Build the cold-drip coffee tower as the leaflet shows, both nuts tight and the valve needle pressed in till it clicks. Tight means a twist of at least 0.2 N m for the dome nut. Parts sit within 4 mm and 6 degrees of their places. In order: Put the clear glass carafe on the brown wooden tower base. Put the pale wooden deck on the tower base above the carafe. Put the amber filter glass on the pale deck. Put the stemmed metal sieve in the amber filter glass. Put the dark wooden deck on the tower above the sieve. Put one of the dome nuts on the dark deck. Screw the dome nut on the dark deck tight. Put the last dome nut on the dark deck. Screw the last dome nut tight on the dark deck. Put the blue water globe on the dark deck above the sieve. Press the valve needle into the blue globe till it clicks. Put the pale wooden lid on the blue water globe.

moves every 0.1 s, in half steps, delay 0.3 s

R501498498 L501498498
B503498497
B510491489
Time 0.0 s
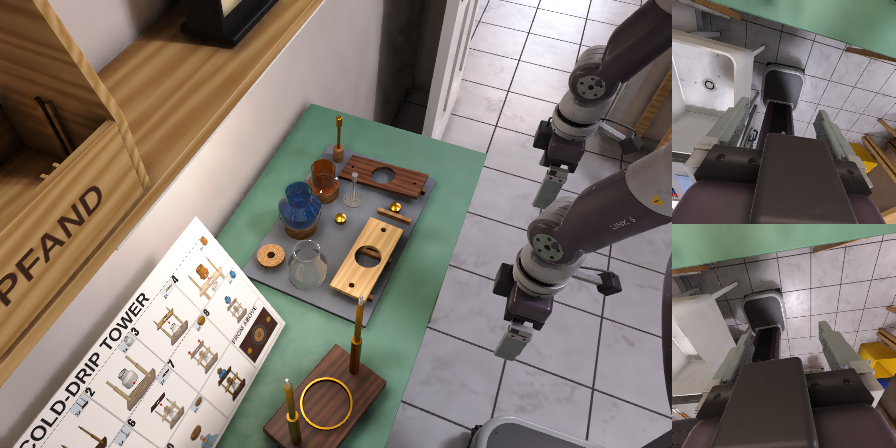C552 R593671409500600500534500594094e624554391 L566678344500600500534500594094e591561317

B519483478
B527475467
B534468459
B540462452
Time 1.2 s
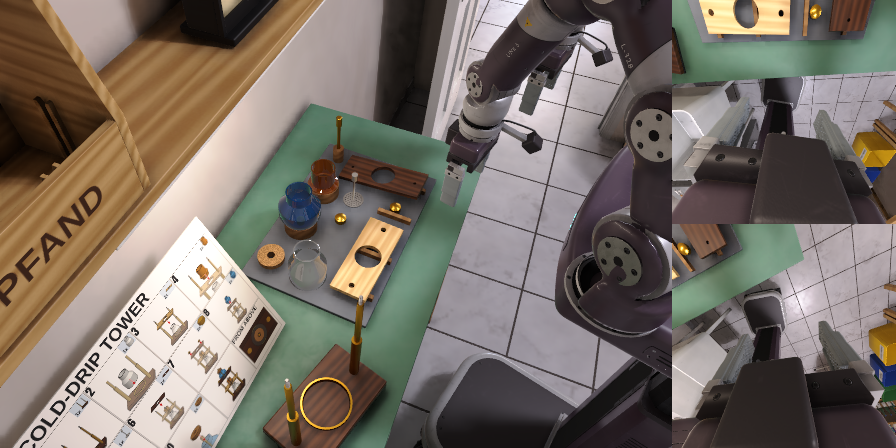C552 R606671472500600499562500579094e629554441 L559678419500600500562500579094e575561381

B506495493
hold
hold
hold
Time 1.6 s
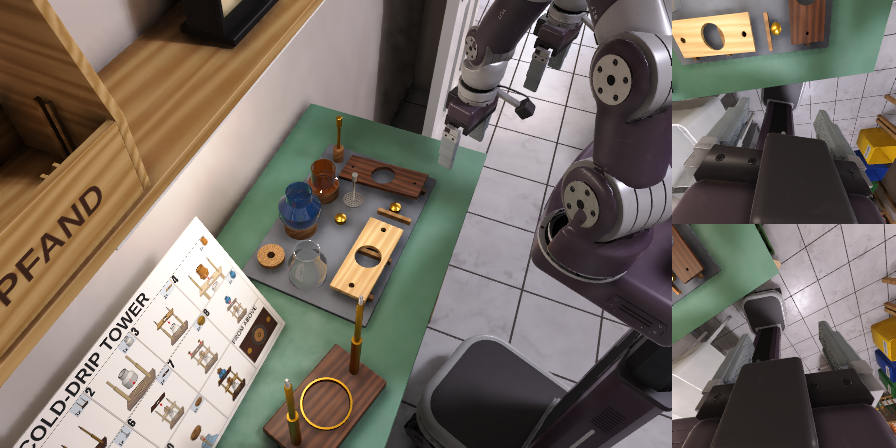C552 R612671487500600499568501574094e633554456 L562678437500600499568501574094e574561401

hold
hold
hold
hold
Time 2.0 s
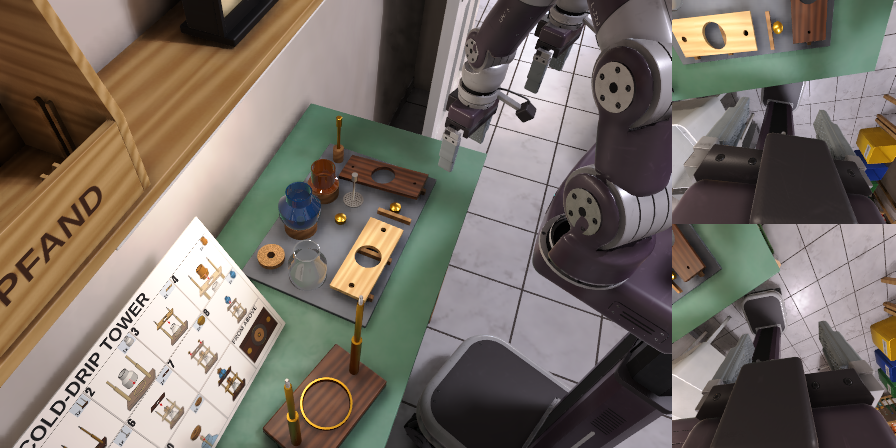C552 R611671485500600500568500574094e633554457 L562678436500600500568500574094e574561402

hold
hold
L483494488
L462494481
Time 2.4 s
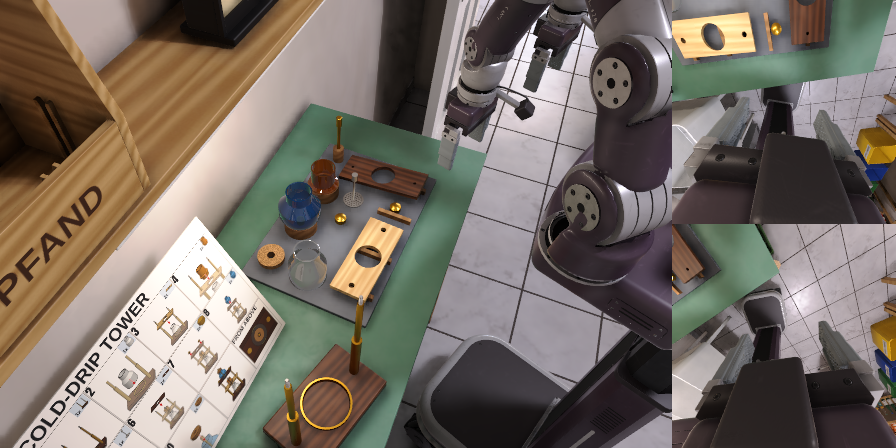C552 R611671486500600500568500574094e633554457 L562678437500600500568500574094e574561402

L441504471500498500500
L422518460500498500480
L413528455500498500500
L410534451500496503500
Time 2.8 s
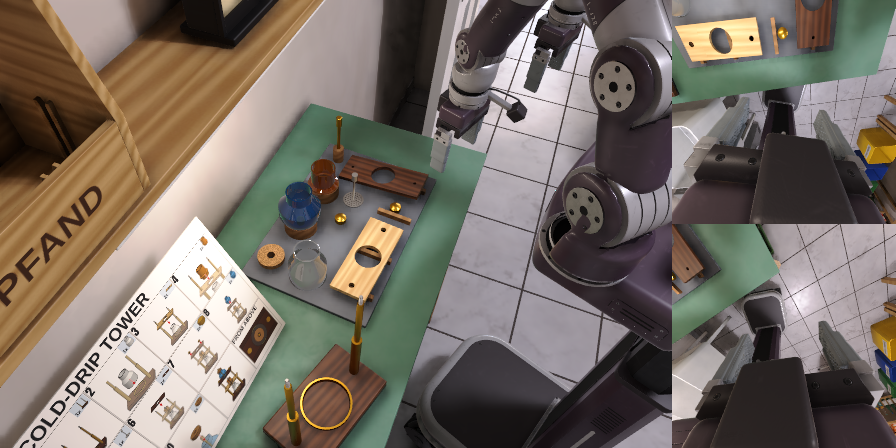C552 R612671486500600500568500574094e633554457 L558677434500600500568500574094e572560400

L411534453500496503500
L413534455
L411534456500498503500
L408534455500496503500
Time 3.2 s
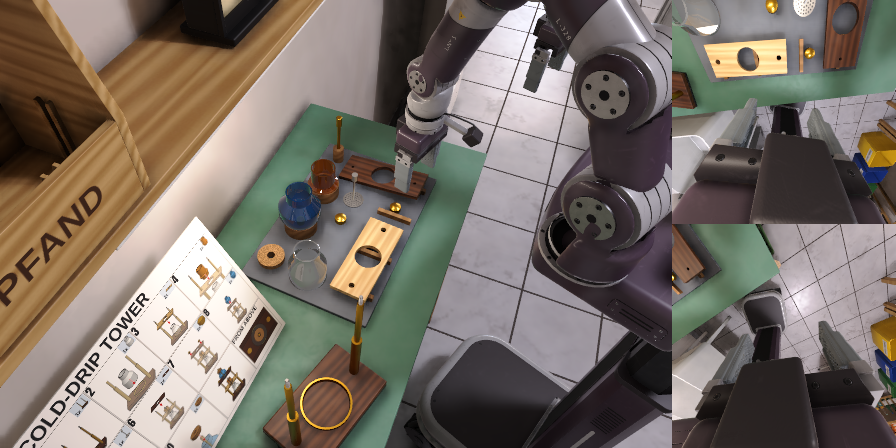C552 R611671486500600500568500574094e633554457 L537684424501600500566499575074e559564398

L407532457
L405530458500498503500
L405528458500496503500
L408528458
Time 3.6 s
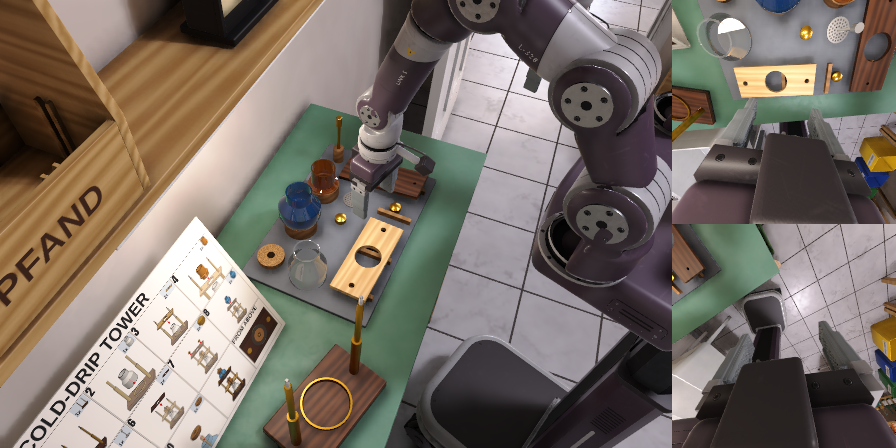C552 R611671486500600500568500574094e633554457 L517692415501600501564499577074e545572395

L416530462
L430534466498498504500
L453536476
L473536486
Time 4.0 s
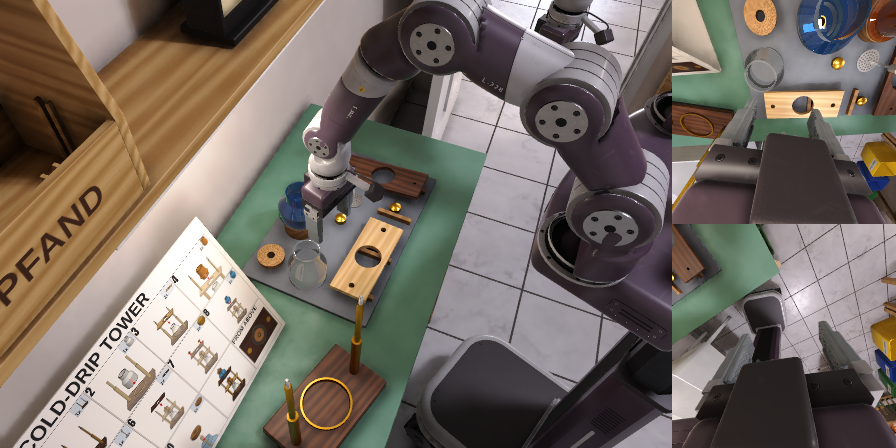C552 R611671486500600500568500574094e633554457 L496698406501600501563499578074e532582389

L491528495
L500518500
L503510500
L503506500
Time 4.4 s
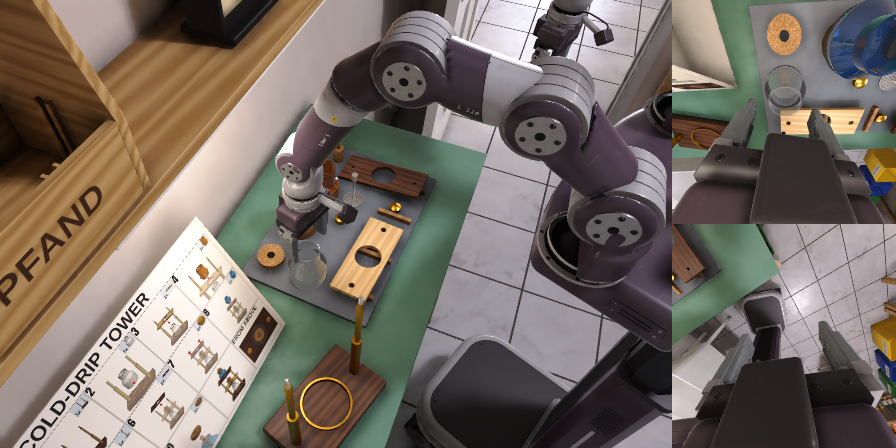C552 R611671486500600500568500574094e633554457 L487707401501600500562500578074e524591386

hold
hold
hold
hold
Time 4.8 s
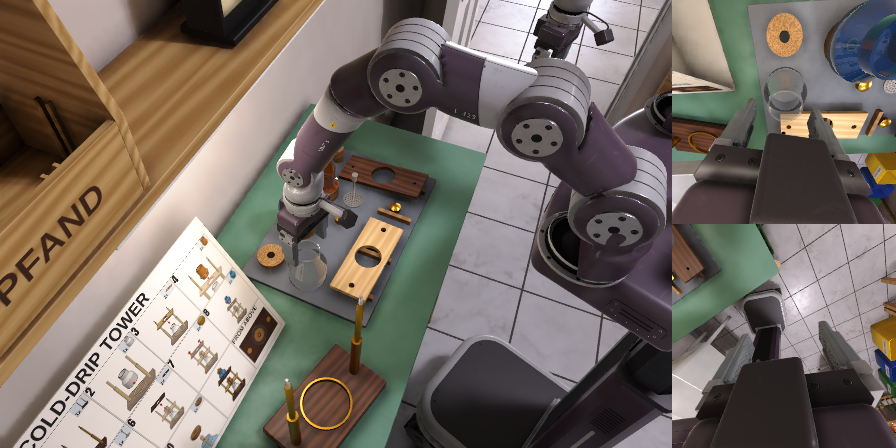C552 R611671486500600500568500574094e633554457 L487709401500600500562500578074e523594387

hold
L504496499
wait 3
L501514502
L502528503
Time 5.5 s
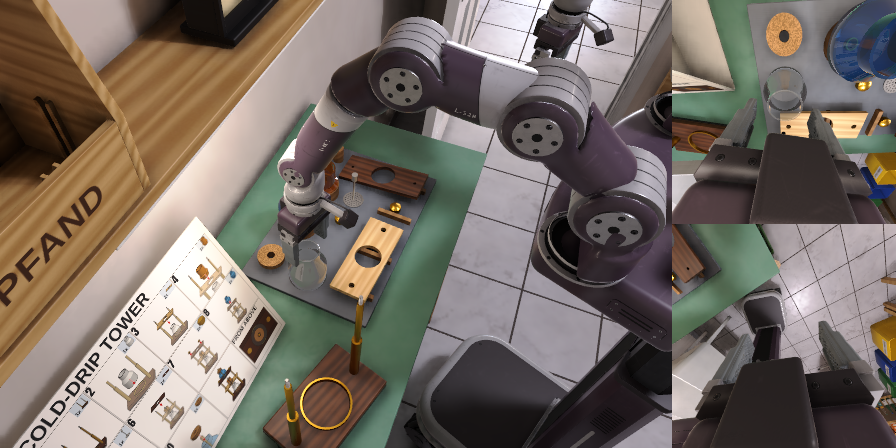C552 R611671486500600500568500574094e633554457 L487709401500600500562500578074e523594387

L502530503
L501524502
L502516499
L502508499
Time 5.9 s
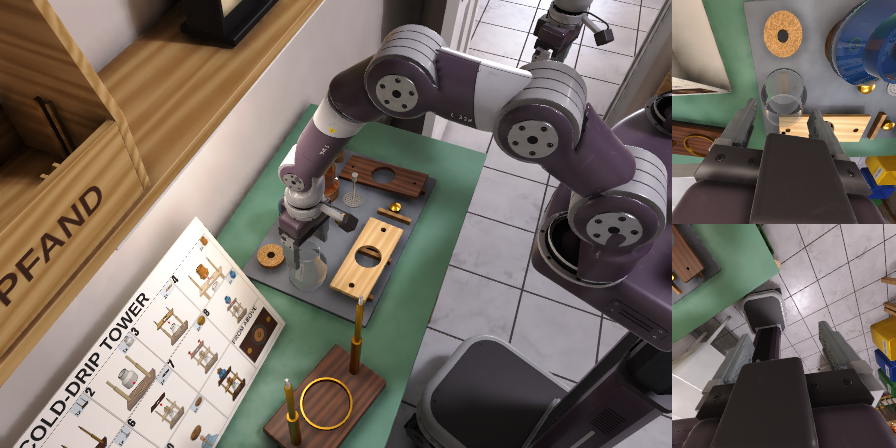C552 R611671486500600500568500574094e633554457 L487713402500600500562500578074e523596387

L503504500
hold
hold
L502498499502500499470
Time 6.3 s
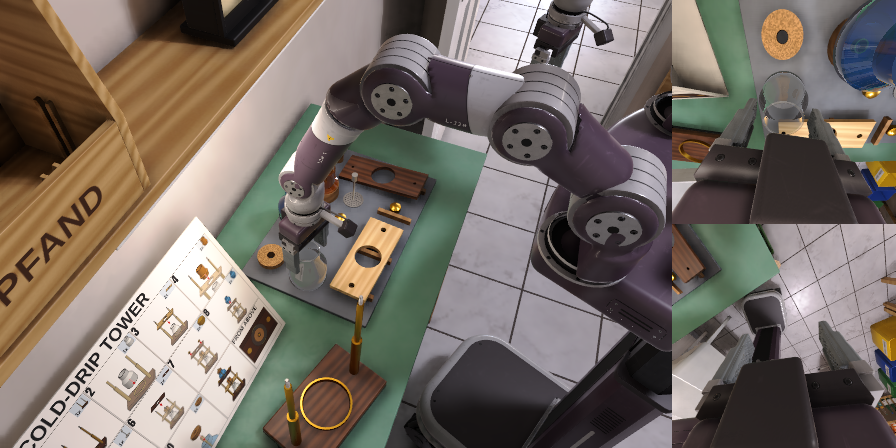C552 R611671486500600500568500574094e633554457 L487717402500600500562500578074e522600388

hold
hold
hold
hold
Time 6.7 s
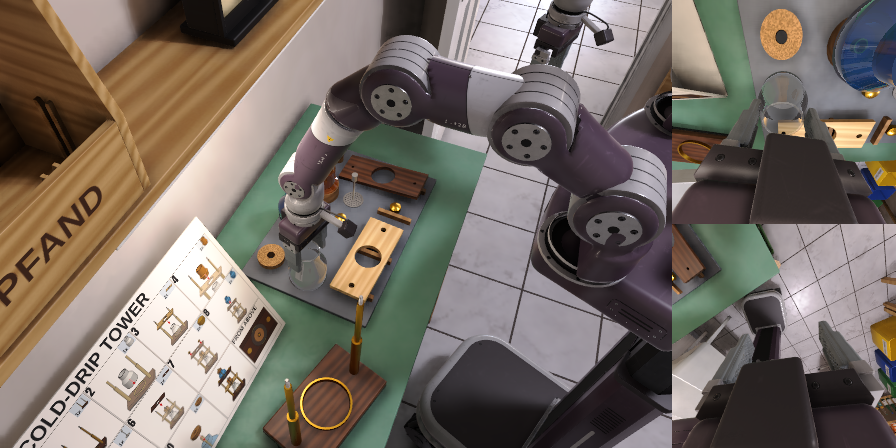C552 R611671486500600500568500574094e633554457 L487717402500600500562499578052e521600388

hold
L502470499
L502444496
L502438483498498501500
L501442463
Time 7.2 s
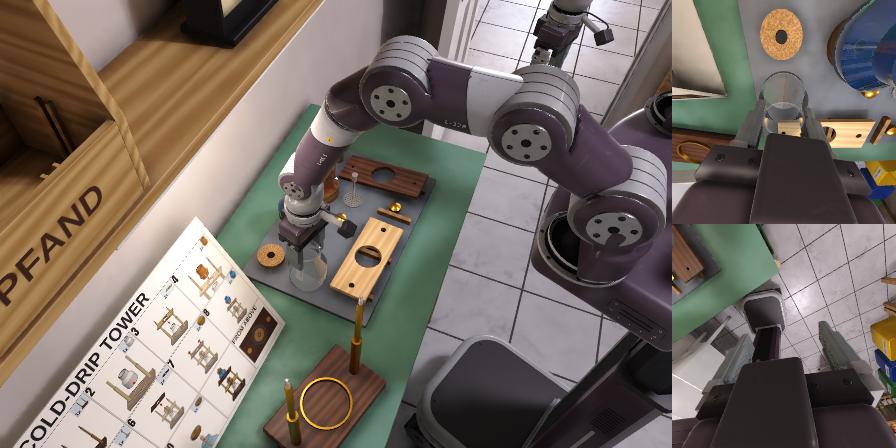C552 R611671486500600500568500574094e633554457 L487716402501600500562499578052e521600388

L498448433
L496452408499498498500
L496456398499496498500
L496460396497496500500
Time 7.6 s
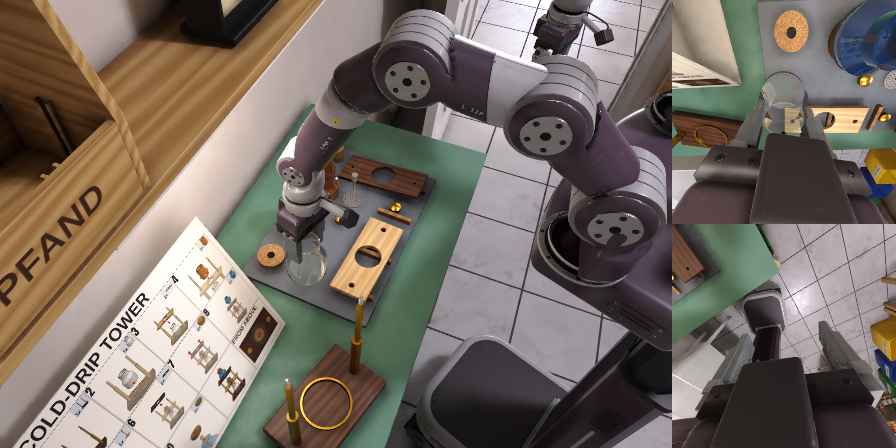C552 R611671486500600500568500574094e633554457 L487704396499600500562500579052e524590384

L493460398498496501500
L493460398
L502472396499496498500
L512488396
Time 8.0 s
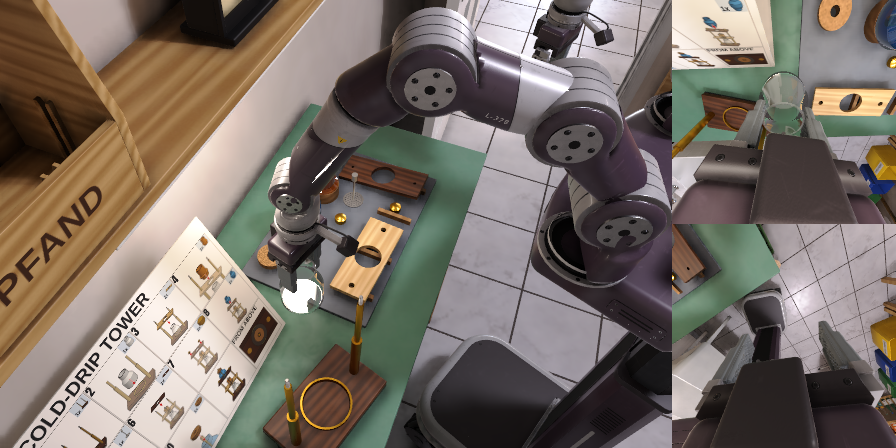C552 R611671486500600500568500574094e633554457 L486695374500600500560500580052e526581370

L525510400498498501500
L536532407498496501500
L542546421
L541552436
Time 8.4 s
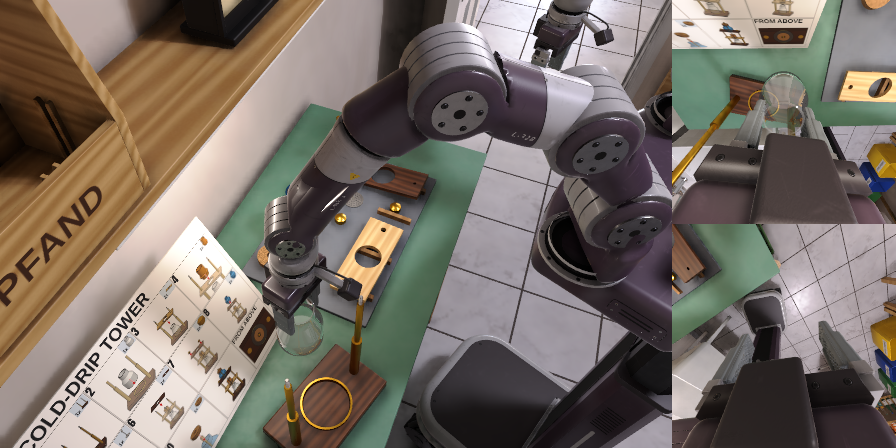C552 R611671486500600500568500574094e633554457 L487690352500600500558500581052e528577357

L534548455
L526540472
L516528485
L508518494
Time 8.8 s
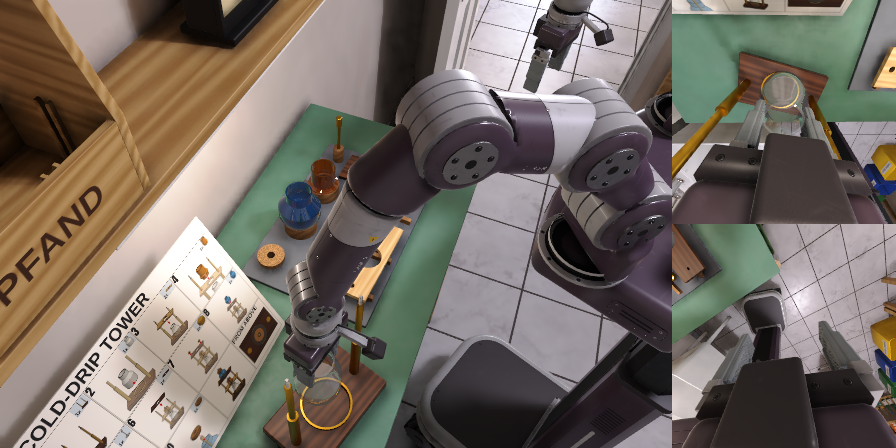C552 R611671486500600500568500574094e633554457 L495701336500600500557500582052e528581345

L505512496
L504508499
hold
L503498500
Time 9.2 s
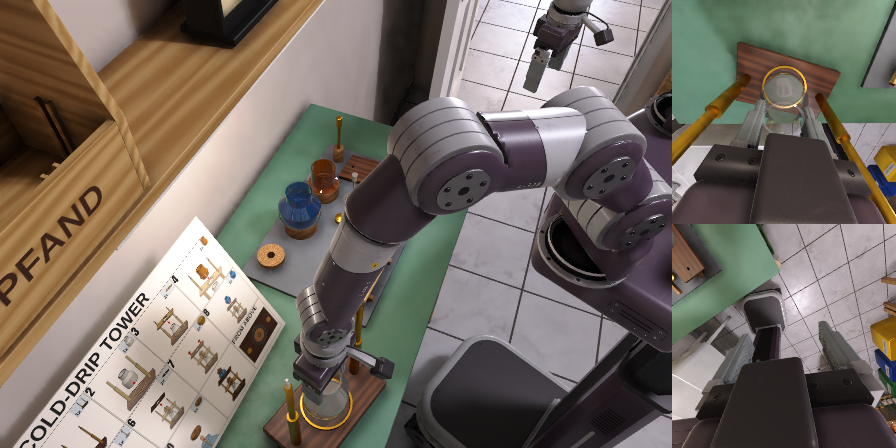C552 R611671486500600500568500574094e633554457 L497707333500600500557500582052e526586341

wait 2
L504504502
L505514503
L505516503
L506514501
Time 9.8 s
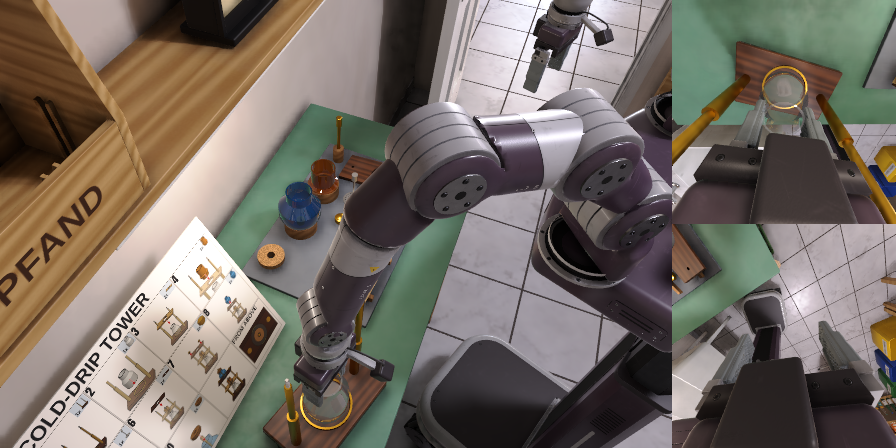C552 R611671486500600500568500574094e633554457 L497709333500600500557500582052e525588341

L503510500
L502506499
hold
hold
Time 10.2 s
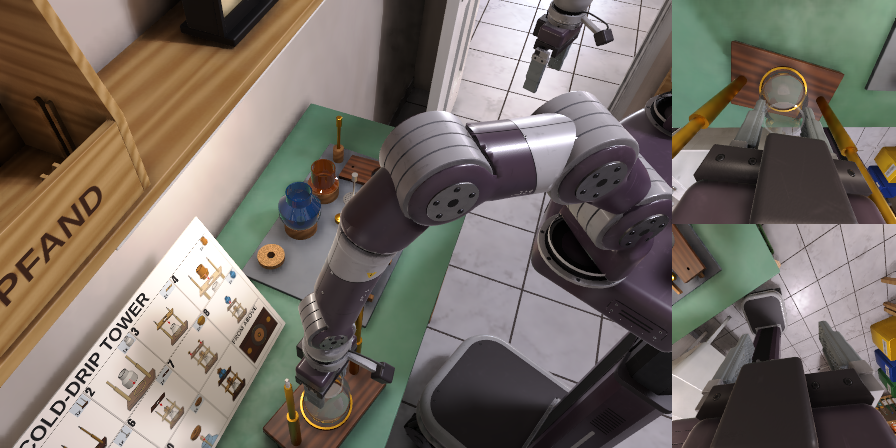C552 R611671486500600500568500574094e633554457 L498712333500600500557500582052e524591341

hold
hold
L503506498
L503510498
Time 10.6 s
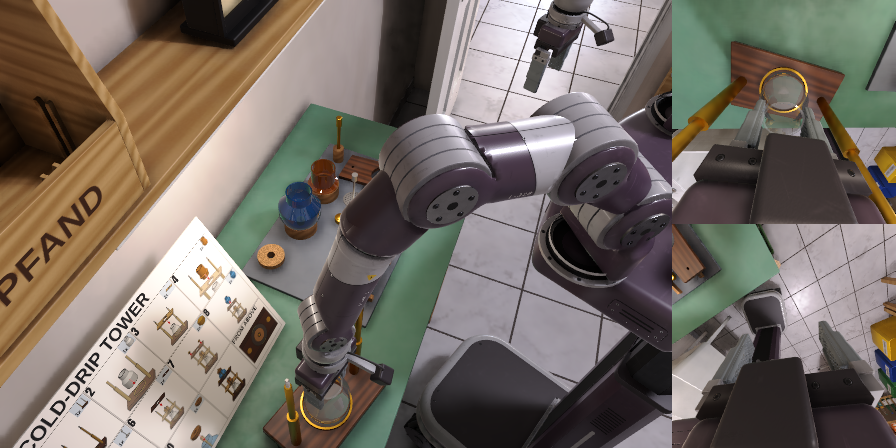C552 R611671486500600500568500574094e633554457 L497713333500600500557500582052e524591341

L504512499
L504512499
hold
hold
L506502501
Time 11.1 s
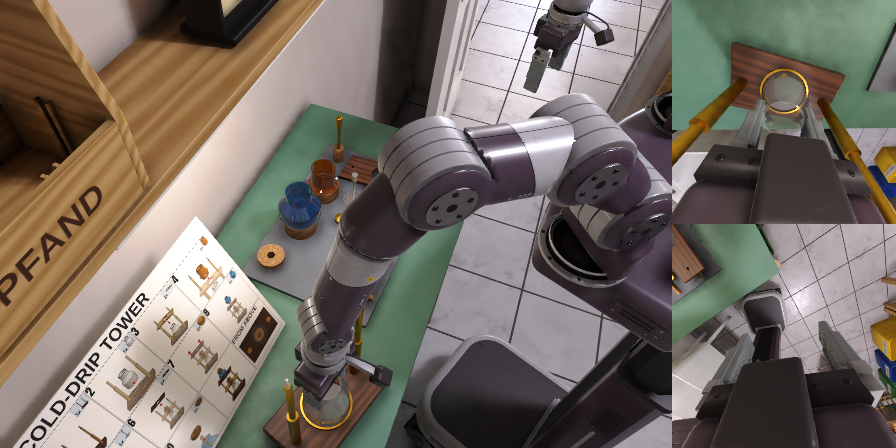C552 R611671486500600500568500574094e633554457 L497713333500600500557500582052e524592340

L504494499
L504484499
L503478500
L503482500
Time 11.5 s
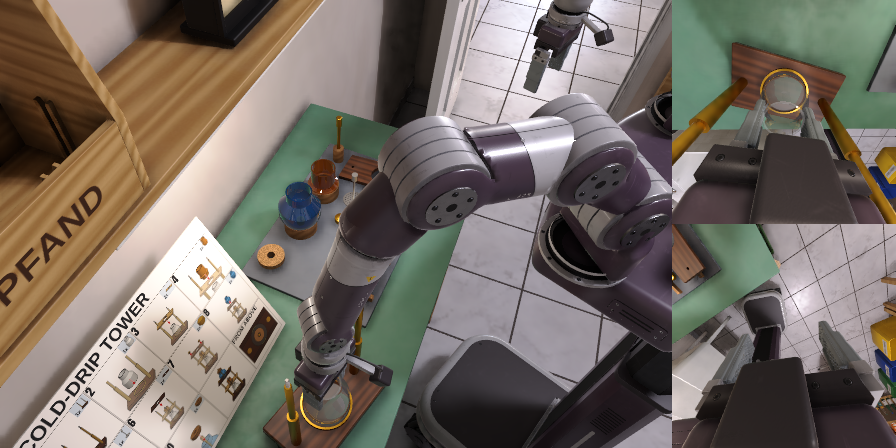C552 R611671486500600500568500574094e633554457 L497713333500600500557500582052e524592341

hold
hold
hold
hold
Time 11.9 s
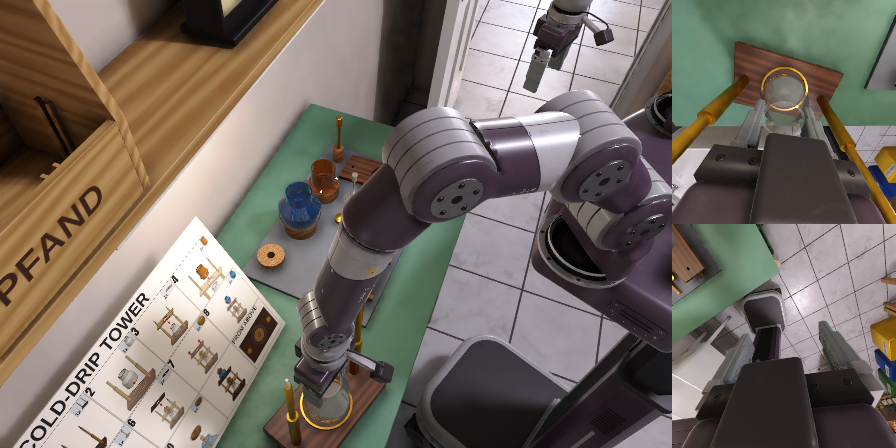C552 R611671486500600500568500574094e633554457 L497710333500600500557500582052e525589341

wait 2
L503500500501500504500
L503504500502500509500
L504506499
L504510499
L503510500
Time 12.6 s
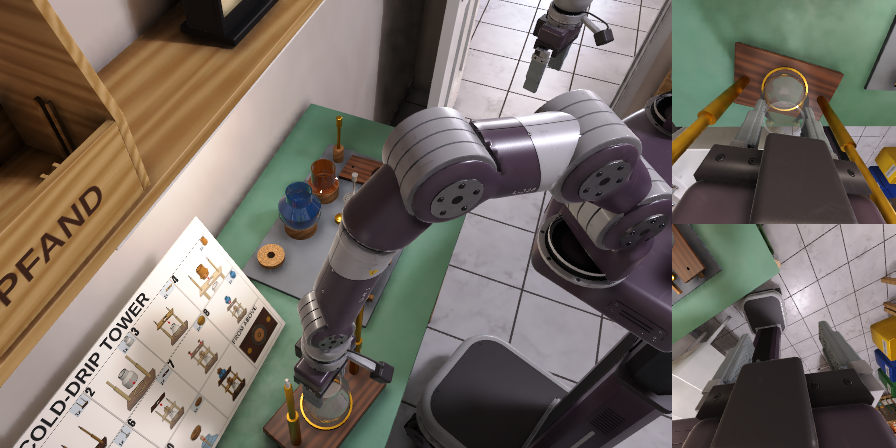C552 R611671486500600500568500574094e633554457 L497710333499600500557501582052e525589341

L501508502
hold
L503500500
hold
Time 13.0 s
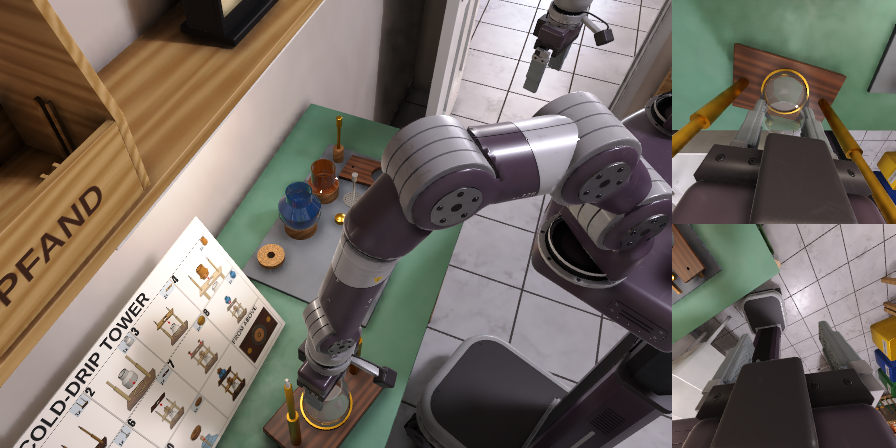C552 R611671486500600500568500574094e633554457 L497713333496600500557502582052e525591340

hold
L503498500
hold
hold
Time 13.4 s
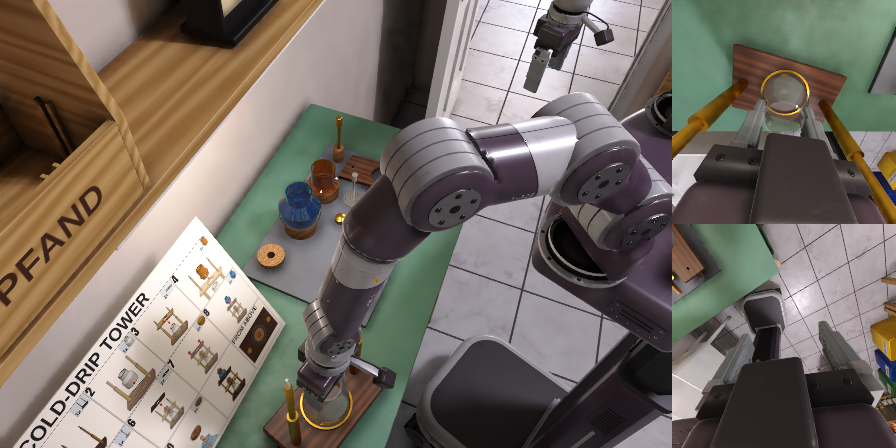C552 R611671486500600500568500574094e633554457 L497713333496600500557502582052e524591340

hold
L503496500
hold
hold
hold
L503498500500500500518
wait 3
L503492500
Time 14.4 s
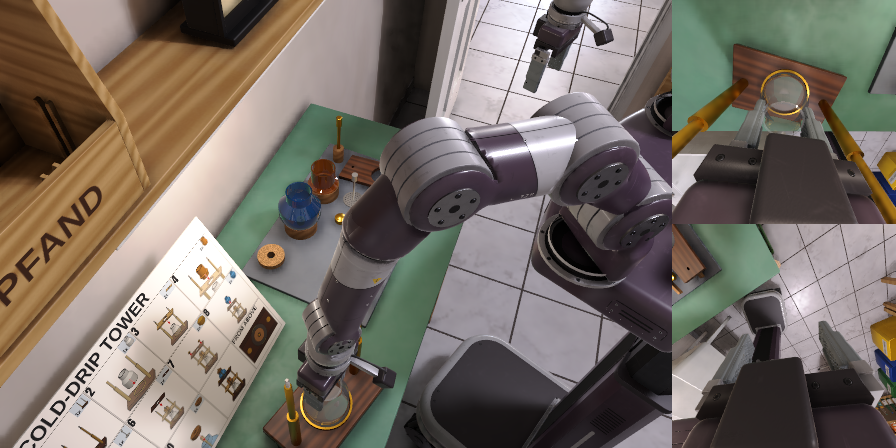C552 R611671486500600500568500574094e633554457 L497713333496600500557502582056e524591340

L503470500
L500446503500502503500
L492434509498512501500
L481432518499522498520
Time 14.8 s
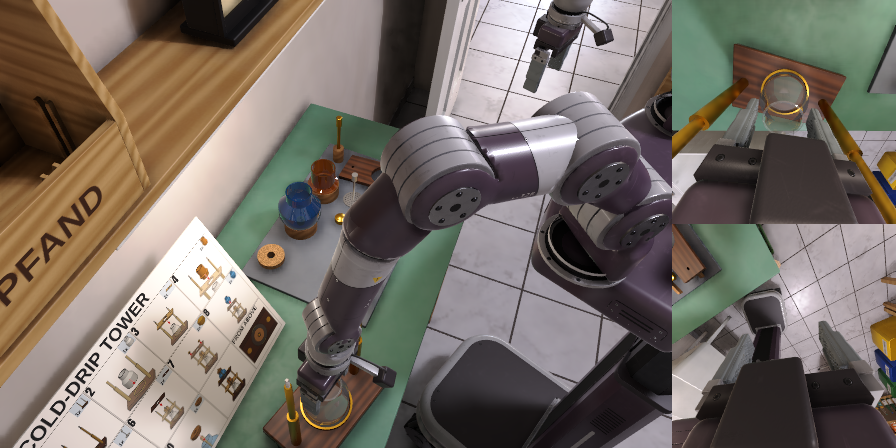C552 R611671486500600500568500574094e633554457 L497713333496600500557502582070e525591340

L468442533499530498500
L461460554499534498500
L467484567499534498500
L479504576499534498500
